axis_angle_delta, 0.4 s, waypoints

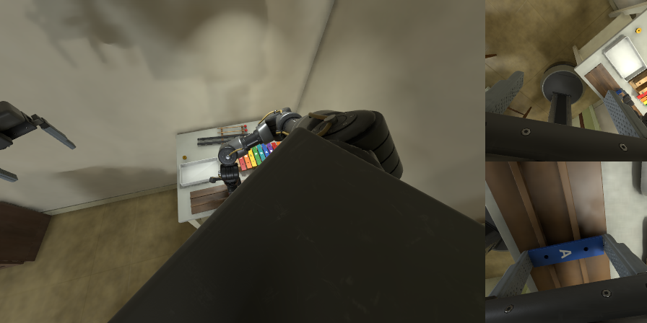R 351 -263 23, 0 0 -100, 82 -57 0, 94. L 589 102 503, 0 0 -100, 0 -100 0, 110. Base. Head -49 57. Camera 96 -53 819, 36 -41 -84, -75 -66 0

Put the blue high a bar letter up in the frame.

right position: 0.0 0.1 0.4; rotation: 0.20 0.74 -0.64 0.1; gripper: 8.7
left position: 0.0 0.0 0.0
base: 0.0 0.0 0.0
head: 0.1 0.0
